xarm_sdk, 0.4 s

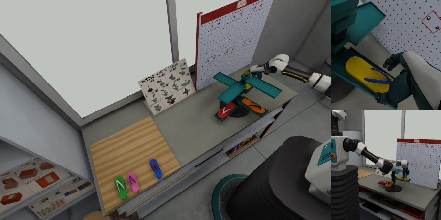R 446 -568 175, 0 3 -100, 99 -10 0, 63, tips 15 8 124, 24 85 125, 7 86 126, -10 40 65, -21 39 59. Base. Camera 273 422 1025, 47 -39 -79, -75 -65 -12
arm.set_servo_cartesian([446.1, -567.6, 174.5, -180.0, -1.5, 84.3])
arm.set_gripper_position(554)
arm.move_thumb(14.6, 7.9, 124.1)
arm.move_index(24.0, 85.4, 125.4)
arm.move_middle(6.5, 85.7, 125.6)
arm.move_ring(-9.8, 40.1, 65.5)
arm.move_little(-21.5, 39.1, 59.3)
base.move(0.0, 0.0, 0.0)

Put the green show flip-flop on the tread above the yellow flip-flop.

arm.set_servo_cartesian([448.3, -567.2, 211.2, -179.9, -1.6, 85.0])
arm.set_gripper_position(553)
arm.move_thumb(14.7, 8.0, 124.1)
arm.move_index(24.0, 85.3, 125.4)
arm.move_middle(6.5, 86.4, 124.9)
arm.move_ring(-9.8, 40.2, 65.7)
arm.move_little(-21.1, 39.0, 58.7)
